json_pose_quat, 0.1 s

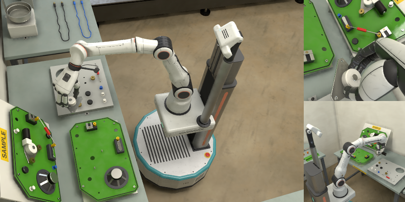R 707 9 136, 0 0 -100, 75 66 -1, 43, tips 22 34 176, 35 98 178, 8 99 178, -14 60 80, -31 60 72. Base. Camera 689 1105 1601, -23 -55 -80, -96 26 9
{"arm": {"position": [0.707, 0.009, 0.136], "rotation": [0.001, -0.410, -0.912, 0.002], "gripper": 0.043, "thumb": [0.022, 0.034, 0.176], "index": [0.035, 0.098, 0.178], "middle": [0.008, 0.099, 0.178], "ring": [-0.014, 0.060, 0.080], "little": [-0.031, 0.060, 0.072]}, "base": [0.000, 0.000, 0.000]}

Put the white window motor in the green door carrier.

{"arm": {"position": [0.696, 0.062, 0.138], "rotation": [0.000, -0.409, -0.913, 0.001], "gripper": 0.028, "thumb": [0.025, 0.071, 0.164], "index": [0.031, 0.077, 0.172], "middle": [0.008, 0.079, 0.171], "ring": [-0.014, 0.060, 0.079]}}
